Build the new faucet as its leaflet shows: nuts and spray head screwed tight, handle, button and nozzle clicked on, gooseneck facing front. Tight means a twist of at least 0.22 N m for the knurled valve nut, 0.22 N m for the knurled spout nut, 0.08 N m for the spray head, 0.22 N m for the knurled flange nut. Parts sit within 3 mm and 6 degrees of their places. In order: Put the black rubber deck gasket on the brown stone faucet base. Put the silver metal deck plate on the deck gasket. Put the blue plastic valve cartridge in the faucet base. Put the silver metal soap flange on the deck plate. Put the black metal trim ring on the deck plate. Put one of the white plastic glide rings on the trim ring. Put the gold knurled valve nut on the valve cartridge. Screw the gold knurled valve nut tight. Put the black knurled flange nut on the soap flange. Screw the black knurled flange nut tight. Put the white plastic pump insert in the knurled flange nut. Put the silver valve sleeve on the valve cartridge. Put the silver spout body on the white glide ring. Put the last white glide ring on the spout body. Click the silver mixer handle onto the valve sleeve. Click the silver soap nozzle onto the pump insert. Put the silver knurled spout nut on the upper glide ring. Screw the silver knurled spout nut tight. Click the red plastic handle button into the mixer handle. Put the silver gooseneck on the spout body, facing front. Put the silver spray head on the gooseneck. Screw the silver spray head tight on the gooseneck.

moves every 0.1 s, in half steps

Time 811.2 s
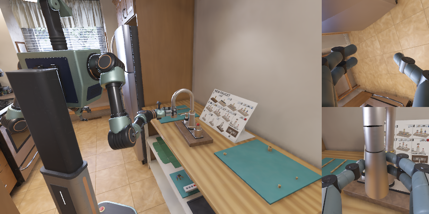C521 R518600503584504555555499416029t500477645i512522646m488525646e458585394 L337628554515574566489567427060t500539645i512462646m488462646e295585443

R506498493499460498500
R507498495499462498500
R505498496500460500500
R505498496500462500500
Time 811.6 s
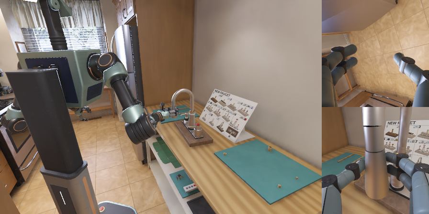C521 R519600503561504579579498439029t500477645i512522646m488524646e480570384 L337628553515574566489567427060t500539645i512462646m488462646e295585443

R506498498499460498500
R506498498499462498500
R506498498500462500500
R506498500500462500500
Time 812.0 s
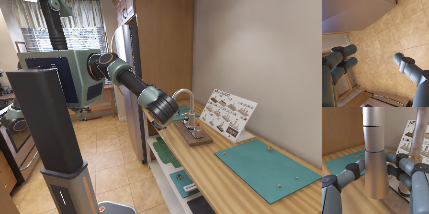C521 R519600502537505593593498463029t500477645i512522646m488524646e501550386 L337628553515574566489567427060t500539645i512462646m488462646e295585443

R506498500499460498500
R508498499499462498500
R508498499498462501500
R506498500498462501500
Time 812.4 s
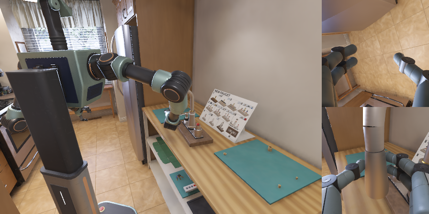C521 R519600502509506599600497491029t500477645i512521646m488524646e516533398 L337628553515574566489567427060t500539645i512462646m488462646e295585443

R506498500500462500500
R506498500502462499500
R508496499502460499500
R509496501500462500500
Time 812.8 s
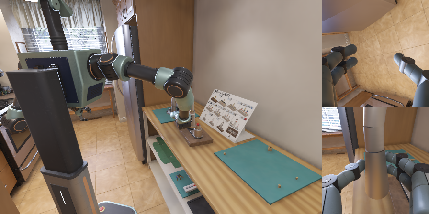C521 R519600503480506598598497520029t500477645i512521646m488524646e519531403 L337628553515574566489567427060t500539645i512462646m488462646e295585443

R507496501499462498500
R505498502501462497500
R505498502502462499500
R506498504500462500500
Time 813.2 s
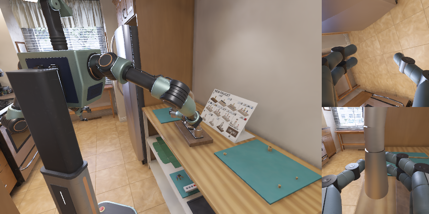C521 R520600503453506588588497547029t500477645i512521646m488524646e514542401 L337628553515574566489567427060t500539645i512462646m488462646e295585443

R506498504499462498500
R506500504499462498500
R504500505500464500500
R502500506500470500500
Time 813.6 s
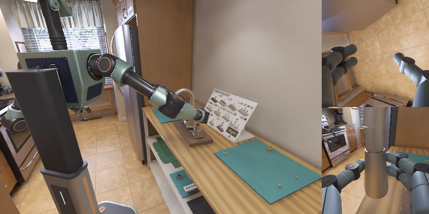C521 R520600503434507575575497566029t500477645i512521646m488524646e511556410 L337628553515574566489567427060t500539645i512462646m488462646e295585443

R502500504500480500500
hold
hold
hold
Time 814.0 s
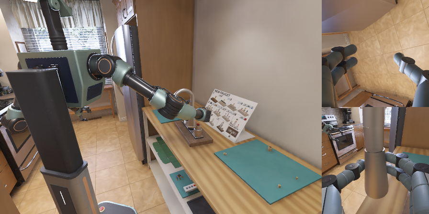C521 R520600503428508568569498573029t500477645i512521646m488524646e510560415 L337628553515574566489567427060t500539645i512462646m488462646e295585443

R499498498500500500500
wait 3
Rt500521492i500486495m500485495
Rt500510497i500493498m500493498
Rt500499500i500501500m500501500
Rt500498500i500502500m500502500
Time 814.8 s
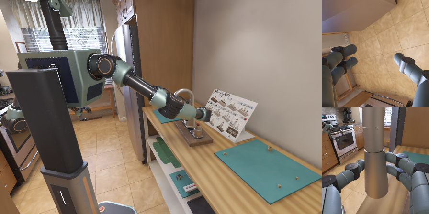C521 R521600503427509568568499573030t500476645i512522646m488524646e510559415 L337628553515574566489567427060t500539645i512462646m488462646e295585443

Rt500498500i500503500m500503500
R498498501t500497500i500504500m500504500
Rt500491499i500511500m500509500
Rt500488499i500512500m500509500
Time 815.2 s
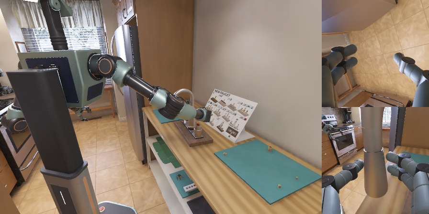C521 R521600503428508568569498573040t500471645i512526646m488529646e510560415 L337628554515574566489567427060t500539645i512462646m488462646e295585443

Rt500492500
hold
hold
R497498499502508499500
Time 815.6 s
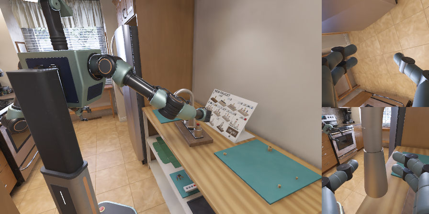C521 R521600503428508568569498573056t500463645i512536646m488535646e510560415 L337628554515574566489567427060t500539645i512462646m488462646e295585443

R497498499504522498500
R496498495504534500500
R493496494503540501500
R491496493501544502500
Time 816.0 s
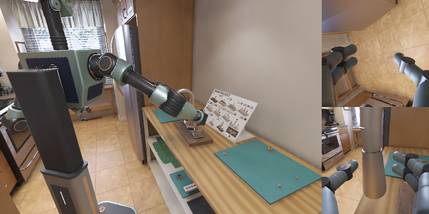C521 R521600503444506582582497556056t500463645i512536646m488535646e512551404 L337628554515574566489567427060t500539645i512462646m488462646e295585443

R491498495500542500500
R492500497500540500500
R493498499503540501500
R493498499503540501500
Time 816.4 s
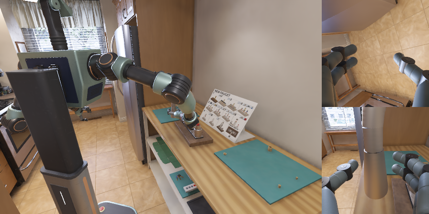C521 R520600503470506595595497530056t500463645i512536646m488535646e517535401 L337628553515574566489567427060t500539645i512462646m488462646e295585443

R495498498500542500500
R495498498500548500500
R493500499502552499500
R493498499502554499500
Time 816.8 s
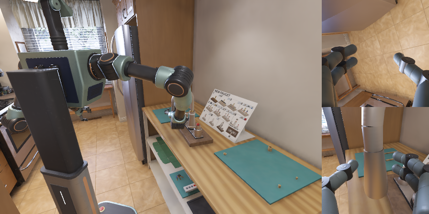C521 R520601503503506600600497498056t500463645i512536646m488535646e518531401 L337628554515574565489567427060t500539645i512462646m488462646e295585443

R493496499502554499500
R493498499500554500500
R494498500502552499500
R490498502500552500500
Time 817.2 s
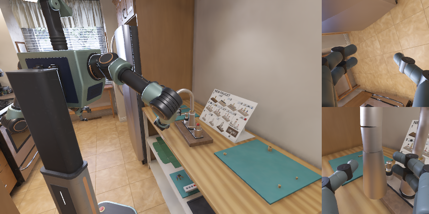C521 R520600503540504592592498460056t500463645i512536646m488535646e502550386 L337628553515574566489567427060t500539645i512462646m488462646e295585443

R491498504500552500500
R492498506500552500500
R493500505500552500500
R493500505500552500500
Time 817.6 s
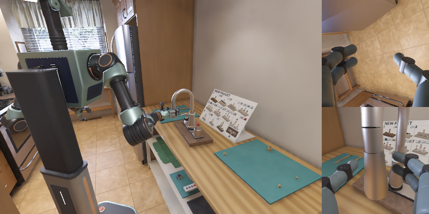C521 R519600503571504570570499429056t500463645i512536646m488535646e473575386 L337628553515574566489567427060t500539645i512462646m488462646e296585443

R495500504500552500500
R495500504500550500500
R495502504500552500500
R498500505502552499500
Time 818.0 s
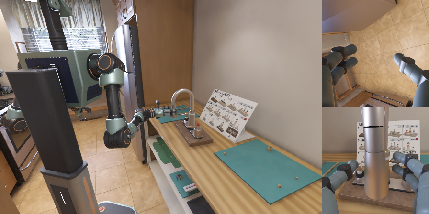C521 R518600503592504539539499408056t500463645i512536646m488535646e448590403 L337628554515574566489567427060t500539645i512462646m488462646e296585443

R498500505503552501500
R498500505501552502500
R500500506500552500500
R500498506502552499500
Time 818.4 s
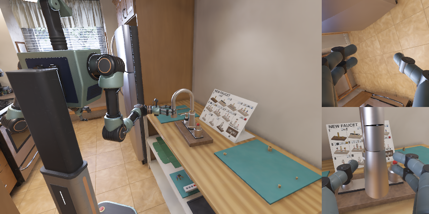C521 R518601504600504503503499400056t500463645i512536646m488535646e439595426 L337628554515574565489567427060t500539645i512462646m488462646e296585443

R502498506503554501500
R502498506501552502500
R504498505501550502500
R503498503503544501500
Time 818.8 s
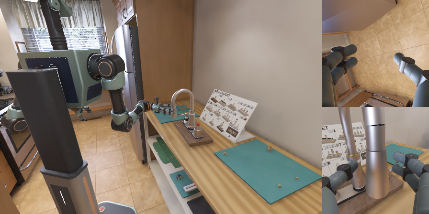C521 R518601505594504466465500406056t500463645i512536646m488535646e444594448 L337629554515574565489567427060t500539645i512462646m488462646e295585443

R502498499503534501500
R501498497500518500500
R501498497500506500500
hold
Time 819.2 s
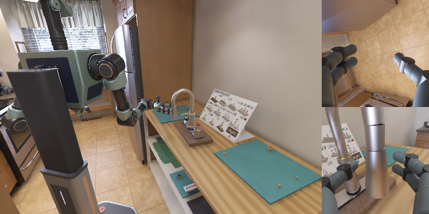C521 R518601505587504451451501413056t500463645i512536646m488535646e448592456 L337629554515574565489567427060t500539645i512462646m488462646e295585443

hold
Rt500505500i500495500m500496500
hold
R498500496t500505500
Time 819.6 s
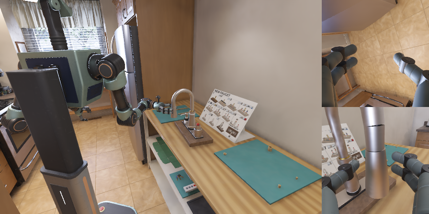C521 R518601505587505452451501413050t500466645i512533646m488533646e448592456 L337628554515574565489567427060t500539645i512462646m488462646e295585443

Ri500498500
Rt500510498i500493499m500493499
Rt500504499i500498500m500498500
R501498497t500509498i500493499m500494499
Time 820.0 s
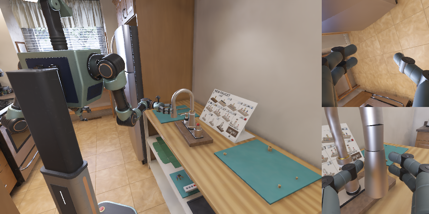C521 R518601504587505452452501413038t500473644i512528646m488529646e448592456 L337628554515574566489567427060t500539645i512462646m488462646e295585443

Rt500503501i500496501m500497501
hold
Rt500496501i500497501m500502501
Ri500495500
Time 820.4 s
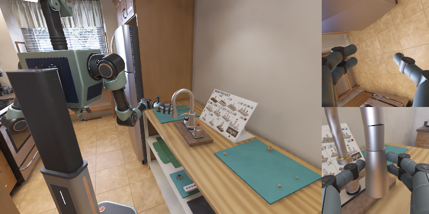C521 R518601504587505452452501413035t500474645i512524647m488528647e448592456 L337628554515574565489567427060t500539645i512462646m488462646e295585443

Ri500494500
Rt500501500i500499500m500499500
R499498498500494500500t500511497i500493497m500492498
R499498498500488500500t500520494i500487495m500485496
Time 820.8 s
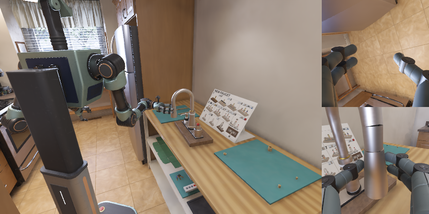C521 R518601505589505454454501411032t500475645i512521646m488525646e448592455 L337628554515574565489567427060t500539645i512462646m488462646e295585443

R498498496500482500500t500523491i500483493m500482494
R498498494500478500500i500483494m500485496
R497498493500476500500t500522492i500481494m500484496
R495498493498476501500i500482494
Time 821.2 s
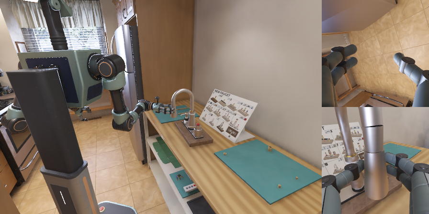C521 R518601504595505468468501405029t500476645i512521646m488524646e444594447 L337628554515574565489567427060t500539645i512462646m488462646e295585443

R495498493497476499500
R496498495499476498500
R496498495500476500500
R497498493500478500500
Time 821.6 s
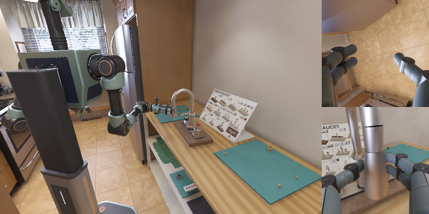C521 R518600504599505485485500401029t500476645i512520646m488523646e440595438 L337628554515574565489567427060t500539645i512462646m488462646e295585443

R497500493499476498500
R497500493499476498500
R497500493500476500500
R497500493500476500500
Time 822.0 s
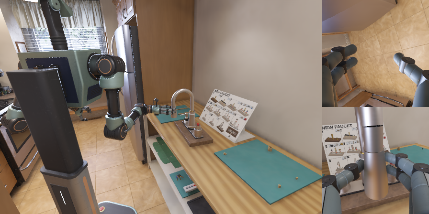C521 R518600504600504499499500400029t500476645i512520646m488523646e439595428 L337628554515574565489567427060t500539645i512462646m488462646e295585443

R497500493500476500500
R497500493500476500500
R497500493500476500500
R497500493500476500500
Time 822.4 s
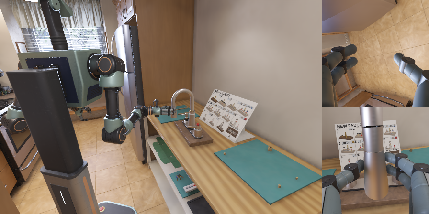C521 R518600504598504519519500402029t500476645i512520646m488523646e440594417 L337628554515574565489567427060t500539645i512462646m488462646e295585443

R497500493497476499500
R497500493497478499500
R498500494500484500500
R498500494500488500500
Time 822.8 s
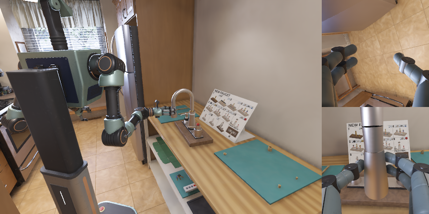C521 R519600503595504531531499405029t500476645i512520646m488523646e444592408 L337628554515574566489567427060t500539645i512462646m488462646e295585443

R497500497500492500500
R497500497500492500500
R497500497500492500500
R499498498500502500500
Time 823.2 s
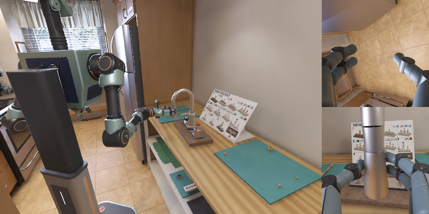C521 R519600503593504537537499407029t500476645i512520646m488523646e446591405 L337628554515574566489567427060t500539645i512462646m488462646e295585443

hold
hold
hold
hold
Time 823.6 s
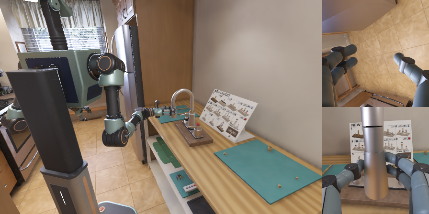C521 R518600504594504535535499406029t500476645i512521646m488524646e446592406 L337628554515574565489567427060t500539645i512462646m488462646e295585443

R498498496500496500500
R498498496500492500500
R498498496500492500500
R498498496500492500500
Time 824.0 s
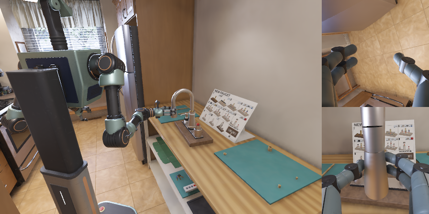C521 R519600503592504539539499408029t500476645i512521646m488524646e447591404 L337628554515574566489567427060t500539645i512462646m488462646e295585443

R499498498500494500500
R497498499500496500500
R497498499500496500500
hold
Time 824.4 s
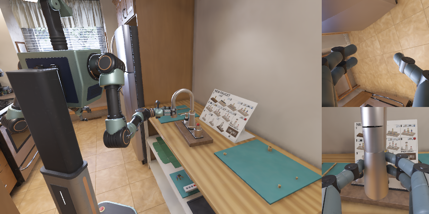C521 R519600503591505541541499409029t500476645i512521646m488524646e449590402 L337628554515574566489567427060t500539645i512462646m488462646e295585443

R497498499500496500500
hold
R498498496499496498500
R498498496499496498500
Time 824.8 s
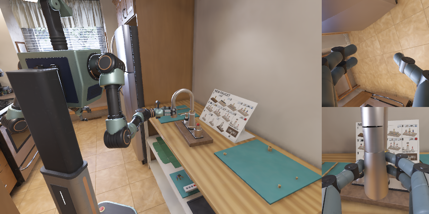C521 R519600503590504543543499410029t500476645i512521646m488524646e450589401 L337628554515574566489567427060t500539645i512462646m488462646e295585443

R497498497500496500500
R497498499
R497498499500496500500
Rt500522491i500483494m500484494
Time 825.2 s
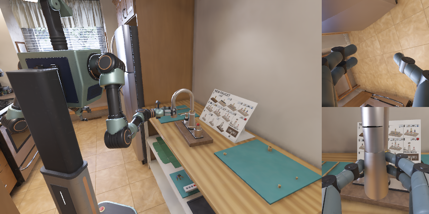C521 R519600503589504545545499411029t500476645i512521646m488524646e451589400 L337628554515574566489567427060t500539645i512462646m488462646e295585443

hold
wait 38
R498498496500496500500
R499498498500494500500
R499498498500494500500
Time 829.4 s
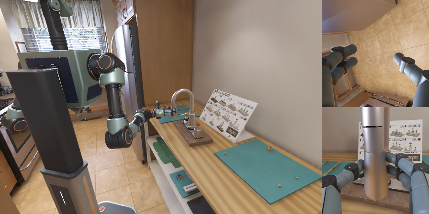C521 R519600503588504547547499412029t500476645i512521646m488524646e452588399 L337628554515574566489567427060t500539645i512462646m488462646e295585443

R499498498500494500500
R499498498500494500500
R499500498500494500500
hold
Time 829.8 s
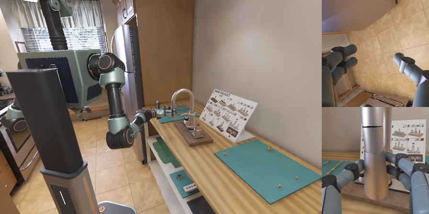C521 R519600503587504550550499413029t500476645i512521646m488523646e454587397 L337628553515574566489567427060t500539645i512462646m488462646e295585443

hold
R499498498500498500500
hold
hold
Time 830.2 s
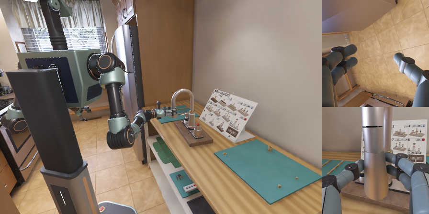C521 R519600503586504551551499414029t500476645i512521646m488523646e455587396 L337628554515574566489567427060t500539645i512462646m488462646e295585443

R498500501
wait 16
Ri500484495
hold
hold
hold
hold
hold
hold
hold
hold
hold
hold
R499498498500500500500
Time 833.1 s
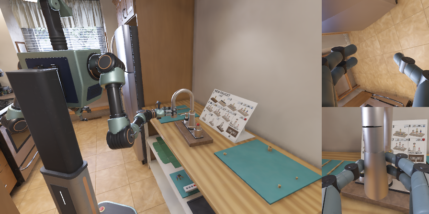C521 R519600503586504551551499414029t500476645i512521646m488524646e455587396 L337628553515574566489567427060t500539645i512462646m488462646e295585443

R498500501
hold
R498500501500500500500
R498500501500502500500
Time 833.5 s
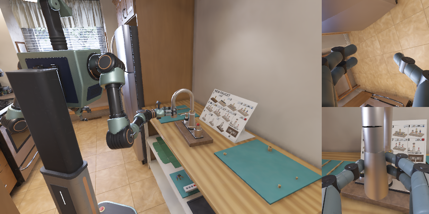C521 R519600503587504550550499413029t500476645i512521646m488524646e454587397 L337628553515574566489567427060t500539645i512462646m488462646e295585443

hold
R498498501
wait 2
R498498501
R498498501500500500500
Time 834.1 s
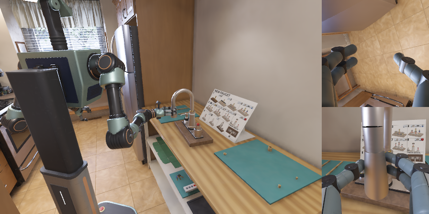C521 R519600504587504549549499413029t500476645i512521646m488524646e453588398 L337628553515574566489567427060t500539645i512462646m488462646e295585443

hold
R498498501
R499498503500500500500
hold
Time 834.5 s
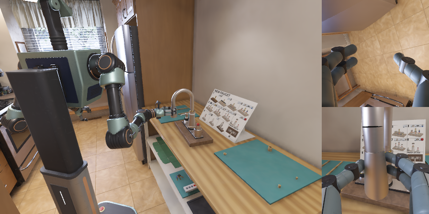C521 R518600504587504549549499413029t500476645i512521646m488524646e453588398 L337628553515574566489567427060t500539645i512462646m488462646e295585443

hold
R500498500500500500500
hold
hold
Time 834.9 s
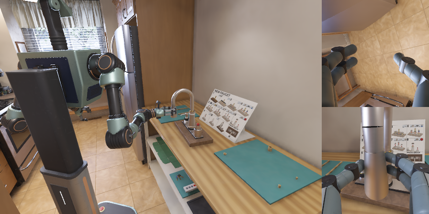C521 R518600504588504548548499412029t500476645i512521646m488524646e453588399 L337628553515574566489567427060t500539645i512462646m488462646e295585443

hold
hold
R498498501
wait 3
Rt500512496i500492498m500491498
Rt500501500i500499500m500499500
Rt500498500i500501500m500501500
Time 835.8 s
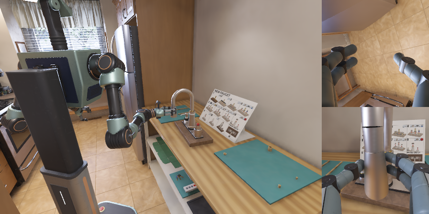C521 R518600504588504548548499412031t500475645i512522647m488525646e452588399 L337628553515574566489567427060t500539645i512462646m488462646e295585443

Rt500497500i500503500m500503500
Rt500497500i500504500m500504500
Rt500493500i500511500m500508500
Rt500485500i500517500m500515500
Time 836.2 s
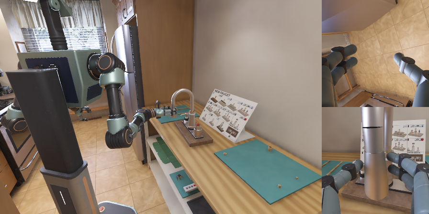C521 R518600505587504548549499413043t500470645i512528647m488530646e452588399 L337628554515574566489567427060t500539645i512462646m488462646e295585443

Rt500487500m500512501
hold
hold
hold
hold
